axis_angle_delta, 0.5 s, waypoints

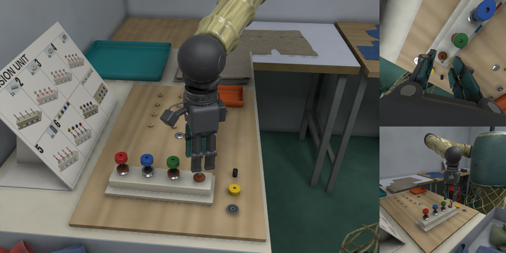R 621 294 918, 0 0 -100, 64 -77 0, 40. Base. Camera 374 843 1426, 36 -73 -58, -90 -44 0

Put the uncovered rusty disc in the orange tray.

position: 0.0 0.2 -4.9
base: 0.0 0.0 0.0
